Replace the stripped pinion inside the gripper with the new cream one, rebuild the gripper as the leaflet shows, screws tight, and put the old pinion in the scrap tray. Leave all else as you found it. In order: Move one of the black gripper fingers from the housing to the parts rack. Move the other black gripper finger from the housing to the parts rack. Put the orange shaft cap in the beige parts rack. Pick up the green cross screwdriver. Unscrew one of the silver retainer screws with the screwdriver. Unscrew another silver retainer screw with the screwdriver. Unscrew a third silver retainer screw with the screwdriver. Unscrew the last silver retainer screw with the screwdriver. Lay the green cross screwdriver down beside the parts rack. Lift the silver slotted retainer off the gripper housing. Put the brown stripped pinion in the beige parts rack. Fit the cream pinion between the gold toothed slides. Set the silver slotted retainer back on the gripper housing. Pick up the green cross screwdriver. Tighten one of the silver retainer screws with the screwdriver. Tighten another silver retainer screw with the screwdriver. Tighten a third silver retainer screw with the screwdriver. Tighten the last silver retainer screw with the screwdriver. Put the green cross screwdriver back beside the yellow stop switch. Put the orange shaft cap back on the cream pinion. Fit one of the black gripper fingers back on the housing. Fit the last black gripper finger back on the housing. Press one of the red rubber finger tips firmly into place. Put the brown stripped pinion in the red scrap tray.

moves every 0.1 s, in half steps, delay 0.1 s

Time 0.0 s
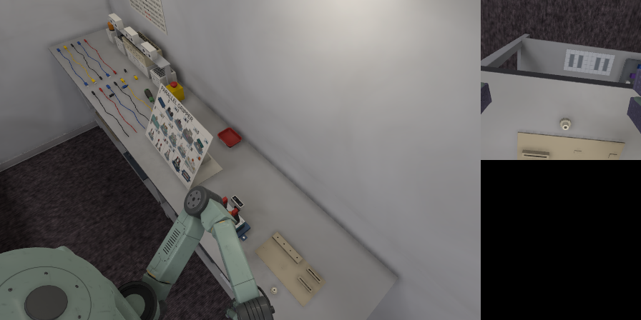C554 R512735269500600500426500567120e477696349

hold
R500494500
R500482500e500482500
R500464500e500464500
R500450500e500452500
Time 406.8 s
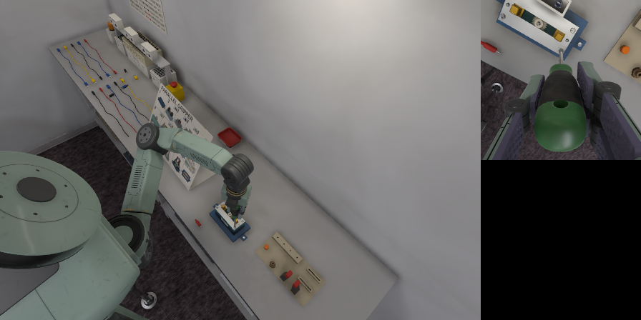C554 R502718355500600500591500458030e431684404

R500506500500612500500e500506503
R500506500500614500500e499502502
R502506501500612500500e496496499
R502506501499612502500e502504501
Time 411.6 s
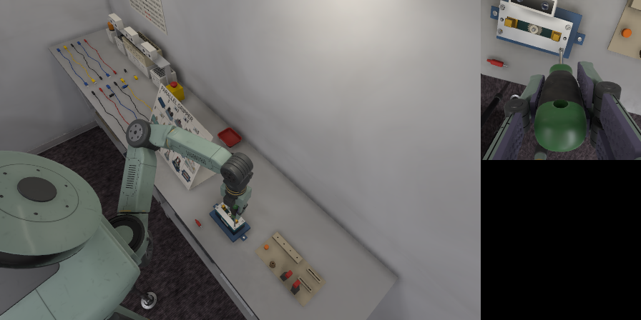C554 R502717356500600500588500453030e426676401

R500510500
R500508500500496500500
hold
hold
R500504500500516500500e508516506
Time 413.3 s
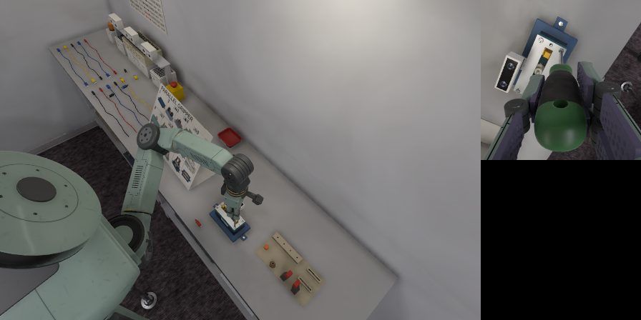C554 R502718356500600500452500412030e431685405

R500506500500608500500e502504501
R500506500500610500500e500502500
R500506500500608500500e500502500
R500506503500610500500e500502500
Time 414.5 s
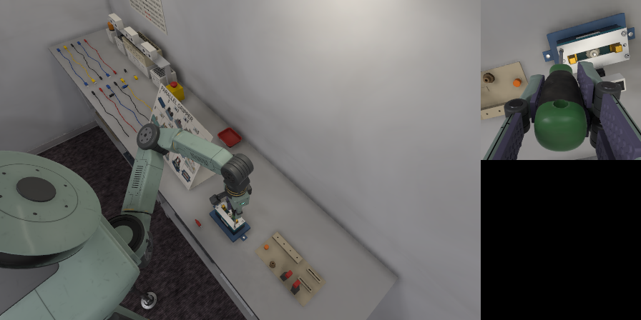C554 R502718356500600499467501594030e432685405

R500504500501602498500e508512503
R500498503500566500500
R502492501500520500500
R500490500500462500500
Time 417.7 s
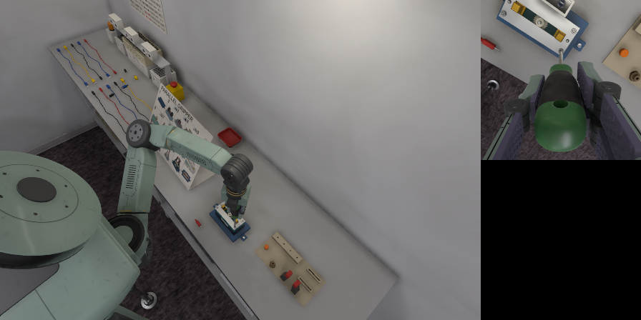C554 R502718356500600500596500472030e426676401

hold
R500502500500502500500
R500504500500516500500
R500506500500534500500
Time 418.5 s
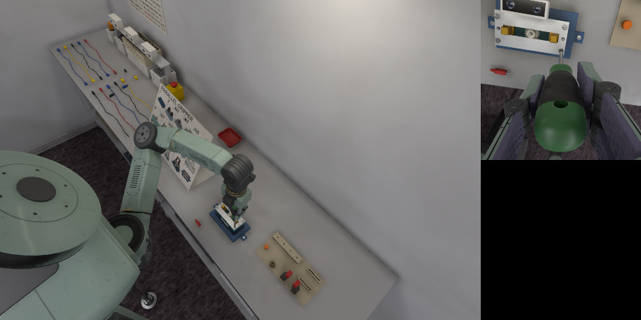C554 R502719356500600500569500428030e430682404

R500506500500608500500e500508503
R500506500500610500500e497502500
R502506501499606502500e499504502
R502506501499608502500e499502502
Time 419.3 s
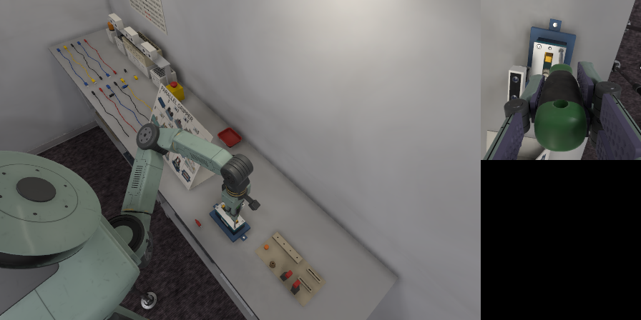C554 R502719356500600500430500429030e431685405

R500506500502610501500e502502501
R500506500502608501500e500500500
R500506503500608500500e497500500
R500506503500610500500e497500500
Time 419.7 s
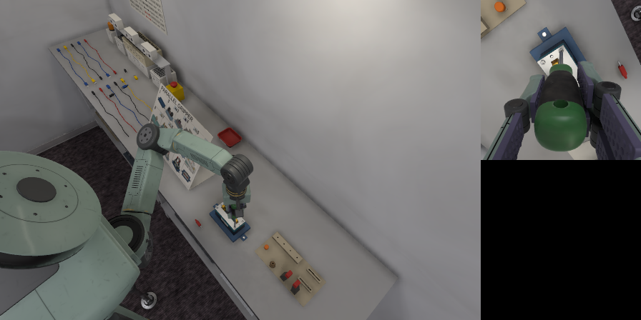C554 R502719355500600500400500498030e432685405

R502506501500608500500e500500500
R500506500502610501500e500500500
R500506500503610500500e500500500
R500506500500610500500e499502502
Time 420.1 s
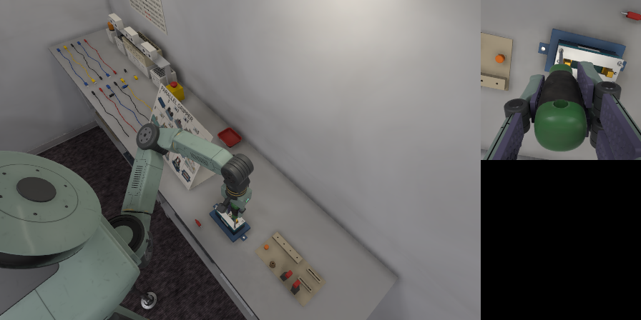C554 R502719355500600500427500568030e431685405

R502506501500608500500e500500500
R502506501500608500500e505510503
R500506500500608500500e505512503
R500504500501604498500e505512503
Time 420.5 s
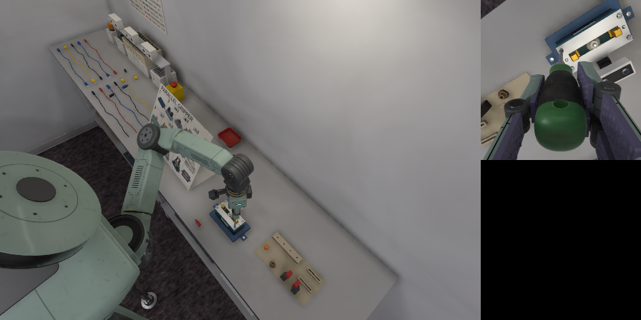C554 R502719355500600500494500600030e432686405

R499498502501568498500
R499492502500520500500
R502490501500462500500
R500494500501416498500
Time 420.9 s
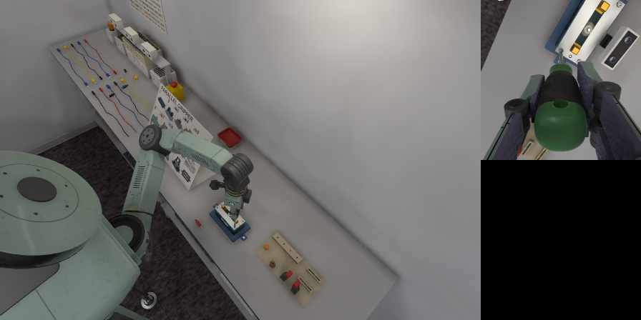C554 R502718356500600500528500596030e433687405

R500498500500394500500e473454483
R500500500500390500500
R500500500500390500500e484472488
R500498500501392498500e494494498
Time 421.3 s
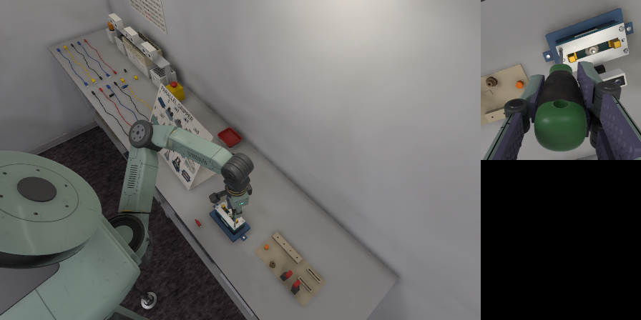C554 R502718356500600500456499590030e428678402

R500498500498390499500e495494497
R500500500500390500500e495494497
R500500500500390500500e498498499
R500500500500390500500e500500500
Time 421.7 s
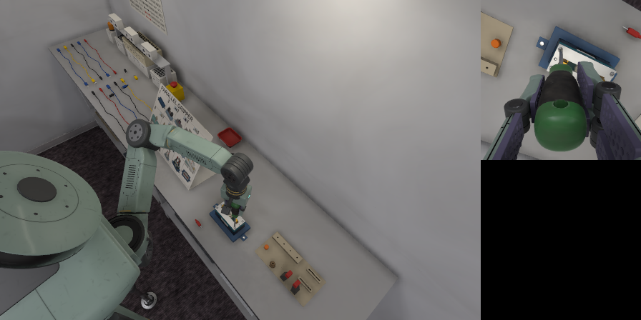C554 R502717356500600500405500531030e426676401

R500500500500392500500e497498500
R500500500500390500500e502502501
R500500500500388500500e502506504
R500500500500388500500e499502502
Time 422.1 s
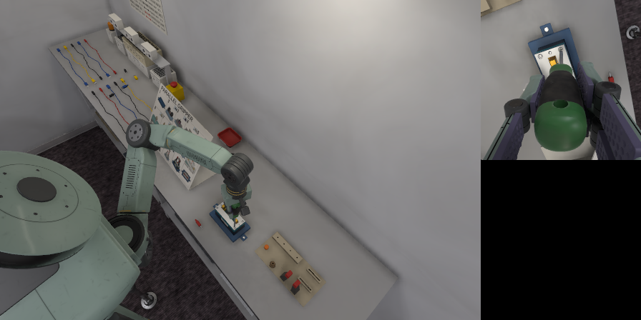C554 R502717356500600500411500454030e426676401

R500498500501390498500e498498499
R500498500501388498500e502502501
R500500500500390500500e503506502
R500500500500390500500e502502501
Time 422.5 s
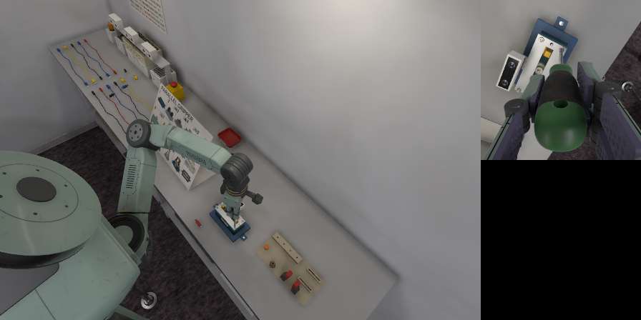C554 R502717356500600500470500405030e426676401

R500500500500390500500e498498499
R500498500500390500500e497494498
R500500500500390500500e497494498
R500500500500388500500e497496498
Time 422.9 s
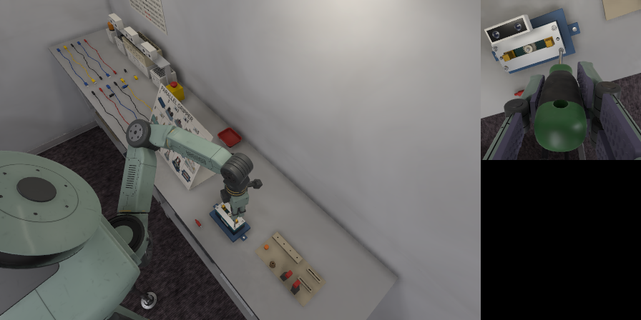C554 R502717356500600500547500412030e426676401

R498500499500390500500e498500499
R500500500500396500500e503504502
R500504500500436500500
R500510500500474500500
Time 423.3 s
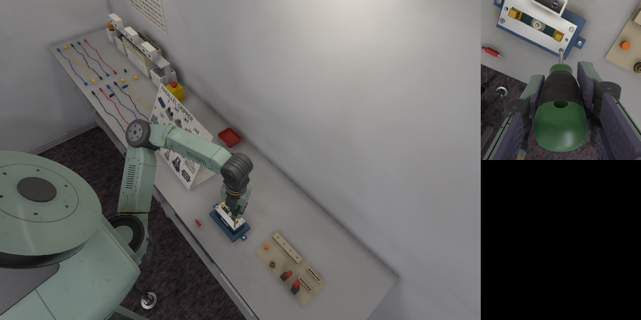C554 R502717356500600500594500467030e426676401

R500510500
hold
hold
R500504500500516500500
R500506500500536500500e514528512
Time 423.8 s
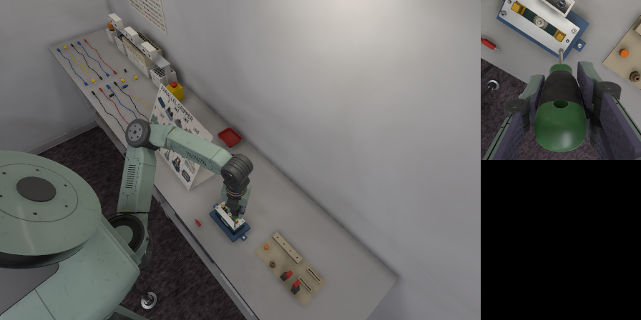C554 R502719356500600500596500472030e426676401

R500506500500566500500
R502506501500592500500
R502506501500606500500e521540515
R502506501500608500500e510520507
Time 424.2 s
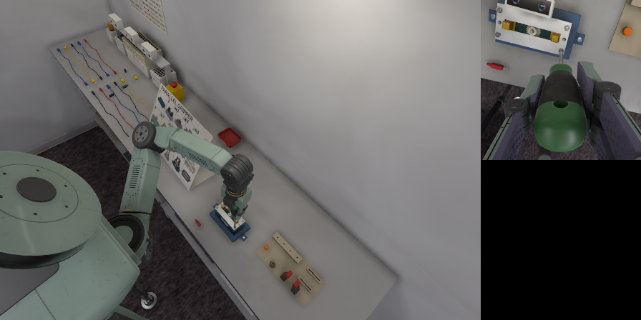C554 R502719355500600500576500435030e430683404

R500506500500608500500e500508503
R500506500500608500500e499504502
R500506500500610500500e499504502
R500506500500608500500e499502502
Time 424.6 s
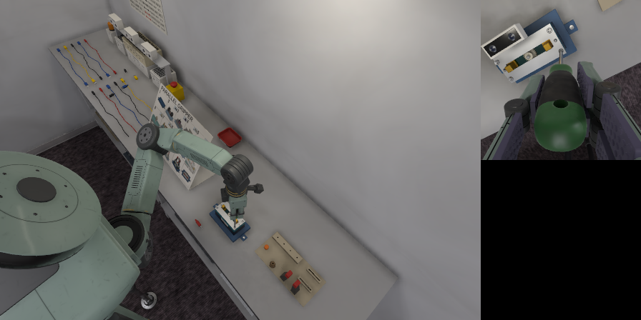C554 R502719355500600500509500400030e431685405

R500506500500612500500e499502502
R500506503499608502500e499502502
R500506503499608502500e497502500
R500506500500608500500e498500499
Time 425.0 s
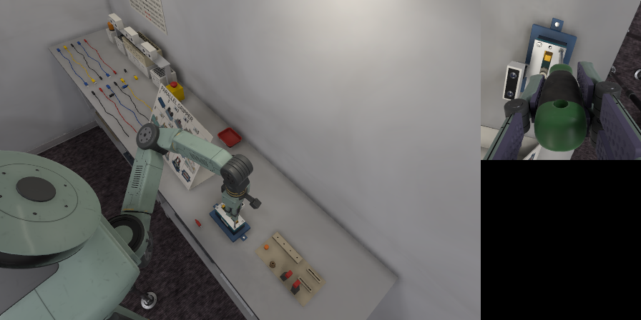C554 R502719355500600500437500423030e431685405

R500506500502610501500e505508503
R500506500502608501500e503504502
R499506502500608500500e496498499
R499506502500608500500e499504502
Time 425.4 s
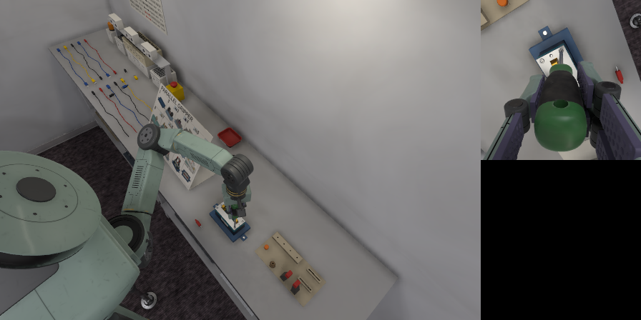C554 R502719355500600500401500489030e432686405

R500506500502610501500e499502502
R502506501502610501500e500494497
R502506501500608500500e503502500
R500506503500610500500e499502502
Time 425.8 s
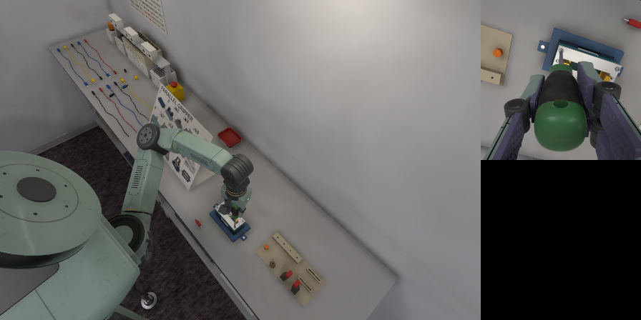C554 R502719355500600500420500560030e431685405

R500506500501608498500e496496499
R500506500501610498500e502506501
R500506500501610498500e511520505
R502504501500602500500e508512503
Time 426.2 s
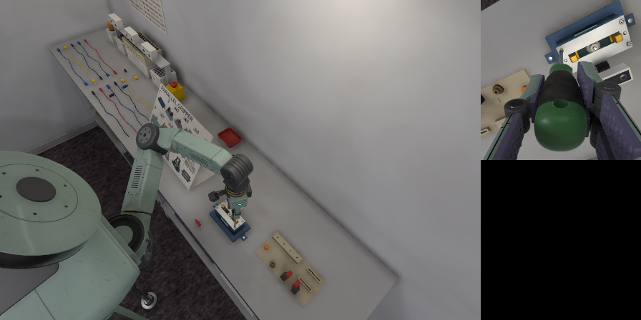C554 R502719355500600500485500599030e432686405

R502498501500564500500
R500492500501522498500
R500490500501462498500
R500494500500416500500
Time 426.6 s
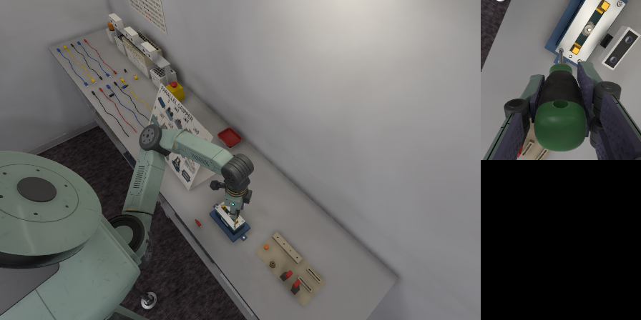C554 R502718356500600500531500595030e433687405

R499498502500394500500
R500500500500392500500
R500500500500388500500e484472488
R500498500500390500500e498498499
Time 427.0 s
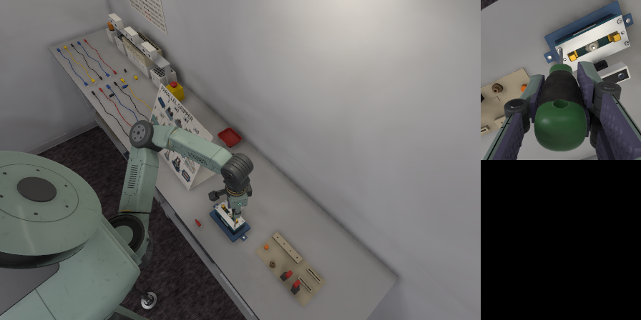C554 R502718356500600500465500594030e427677402

R500500500498390499500e499504502
R500500500500390500500e497500500
R500498500500390500500e502502501
R500500500500390500500e503506502
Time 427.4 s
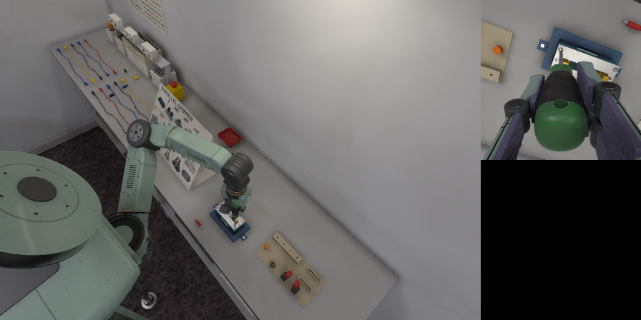C554 R502718356500600500409500541030e427676401

R500500500500392500500e497494498
R500500500500388500500e497494498
R500498500501392498500e498498499
R500500500500390500500e500500500
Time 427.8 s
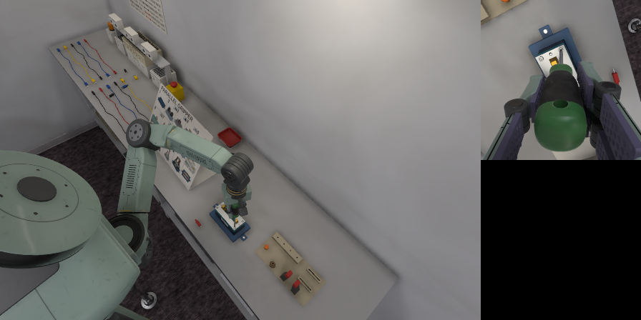C554 R502718356500600500407500464030e426676401

R500500500500390500500e498498499
R500500500500390500500e502504501
R500500500500388500500e503506502
R500500500500392500500e502502501
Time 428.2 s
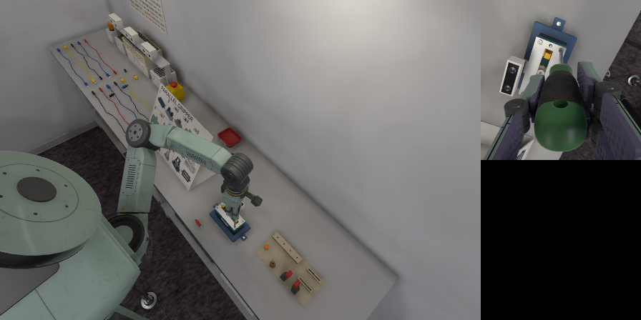C554 R502718356500600500461500408030e426676401

R500498500500390500500e500498500
R500500500500390500500e502502501
R500500500500390500500e503506502
R500500500500388500500e498494496
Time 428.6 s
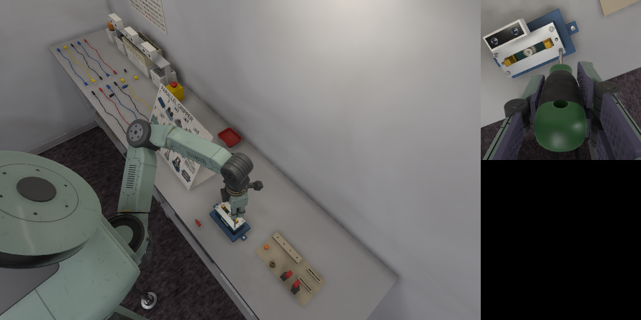C554 R502717356500600500538500407030e426676401

R500498500500388500500e495488494
R500500500500396500500e498496499
R500506500500436500500
R500510500500474500500e500506503
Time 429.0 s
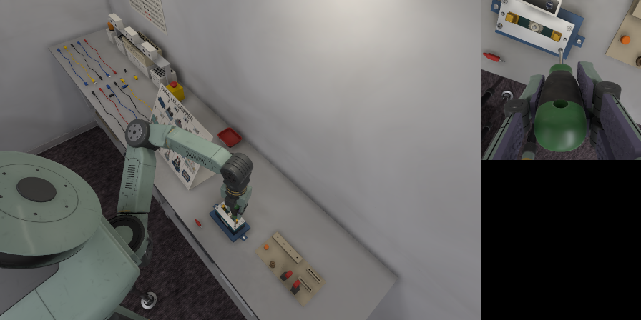C554 R502718356500600500592500461030e426675401

R498508499
hold
R500502500
hold
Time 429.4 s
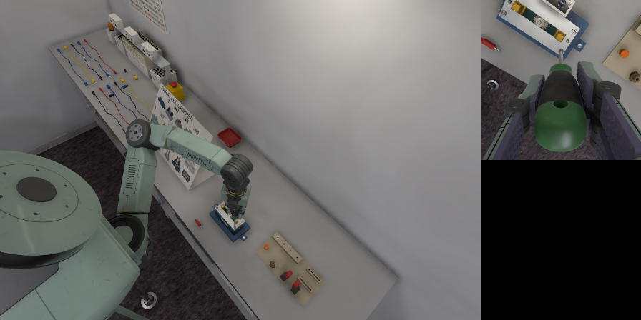C554 R502719356500600500596500472030e426676401

R500502500500504500500
R502504501500516500500
R502506501500534500500
R502506501500566500500
R500506500500592500500
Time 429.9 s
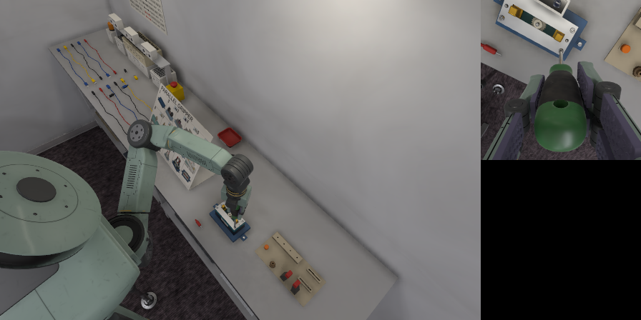C554 R502719356500600500592500461030e427678402

R500506500500606500500e523544516
R500506500500610500500e510526510
R502506501500608500500e500508503
R502506501500608500500e497500500
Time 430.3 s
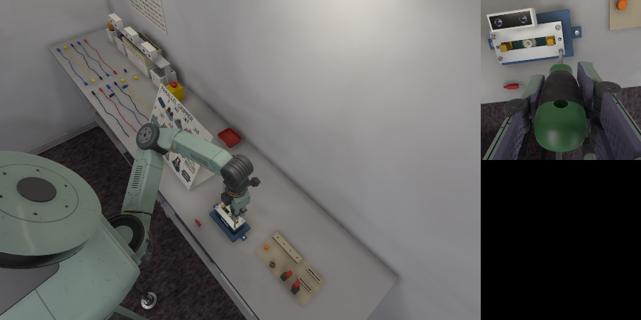C554 R502719355500600500546500411030e431685405

R502506501499608502500e502508504
R500506500500608500500e500506503
R500506500500610500500e497500500
R499506502500608500500e499506502
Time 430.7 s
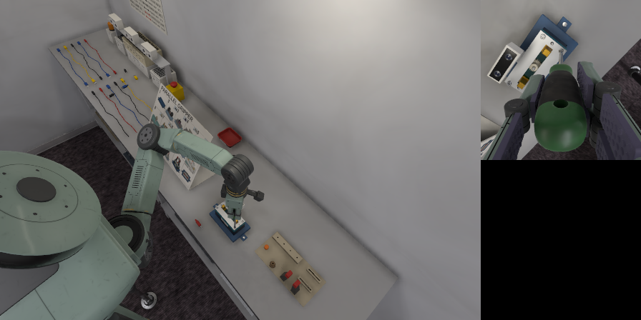C554 R502719355500600500471500404030e432685405

R499506502500610500500e499504502
R502506501500608500500e496496499
R502506501502610501500e502502501
R500506500502608501500e502502501
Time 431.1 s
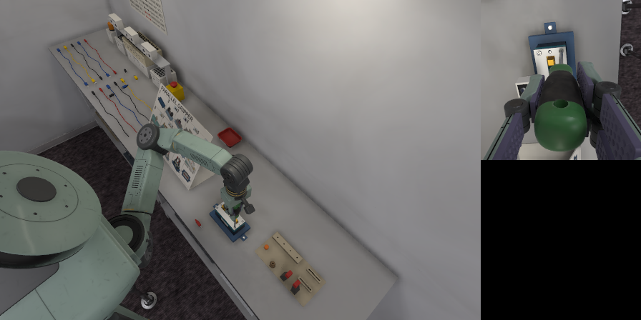C554 R502719356500600500412500452030e431685405

R499506502500608500500e496498499
R499506502500606500500e500502500
R502506501502608501500e500500500
R502506501502608501500e498494499
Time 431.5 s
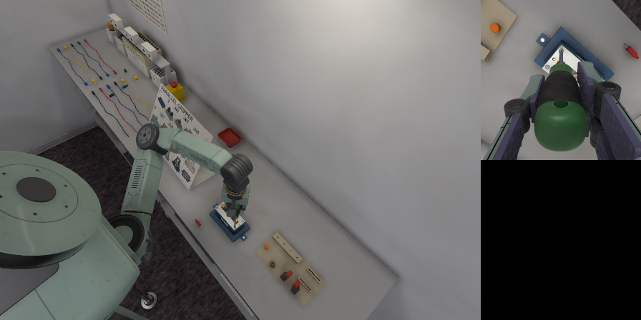C554 R502719356500600499404501527030e431686405

R502506501500608500500e500500500
R499506502501608498500e497502500
R500506500501608498500e503508502
R502506501501608498500e503508502
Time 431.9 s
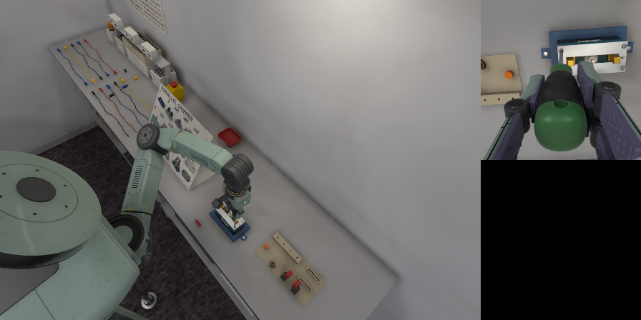C554 R502719356500600500449500586030e431685405

R502504501500608500500e513522506
R502504501500604500500e505512503
R500498500501568498500
R500492500501520498500e493486495
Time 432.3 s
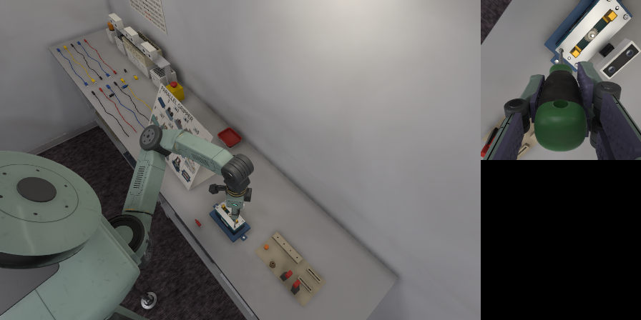C554 R502719356500600500522500598030e433688405

R500490500501462498500e481466489
R500494500500416500500e478458487
R499498502500392500500
R500500500500388500500
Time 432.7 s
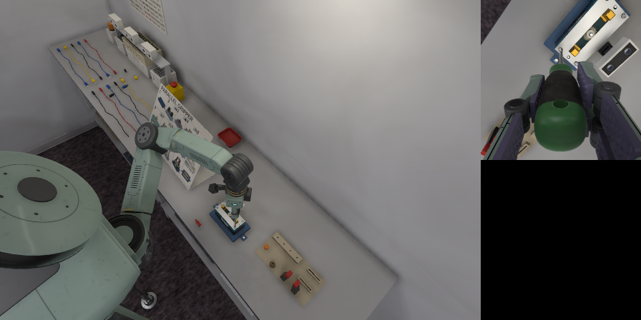C554 R502718355500600500504500600030e430682404

R500500500500390500500e482470487
R500498500500390500500e497496498
R500500500498390499500e497502500
R500500500500390500500e497500500
